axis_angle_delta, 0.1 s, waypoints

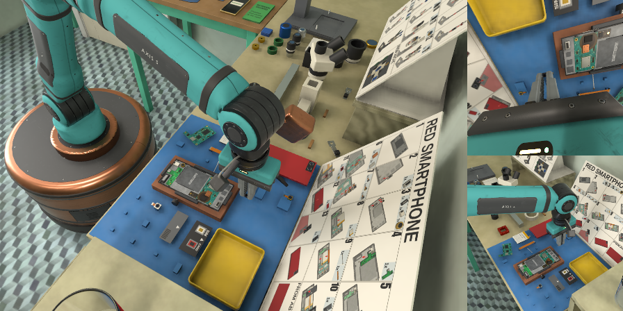R 862 -108 54, 3 0 -100, -100 -6 -3, 7. Camera 1005 -427 639, -30 53 -80, 86 52 2

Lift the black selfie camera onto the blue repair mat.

position: 7.6 3.7 -1.6; rotation: -0.03 -0.98 -0.19 0.8; gripper: 0.5
